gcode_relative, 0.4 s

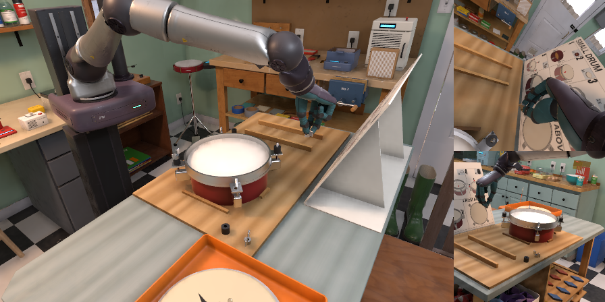R 683 287 136, 1 0 -100, 17 99 0, 0, tips 16 40 124, 24 52 125, 7 53 126, -10 41 57, -21 40 52. Base. Camera 1039 -318 469, -64 58 -50, 69 72 -5

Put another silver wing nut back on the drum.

G91 G1 X-22.0 Y-37.0 Z6.3 A0.0 B0.1 C-15.5 S0.0
M100 (ring) 0.2 1.8 -0.5
M100 (little) -0.5 1.0 -1.0
